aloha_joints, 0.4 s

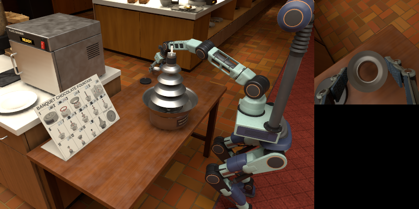R joints 21 66 -22 45 23 39 -3, 751 -418 67, 45 -31 -84, -58 -82 0, 84. Torso joints 186. Base. Camera 151 1313 923, 27 -80 -54, -95 -33 1
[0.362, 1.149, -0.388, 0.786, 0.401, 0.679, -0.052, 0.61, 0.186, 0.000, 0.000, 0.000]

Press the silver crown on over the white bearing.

[0.335, 1.071, -0.394, 0.865, 0.392, 0.682, -0.052, 0.52, 0.186, 0.000, 0.000, 0.000]
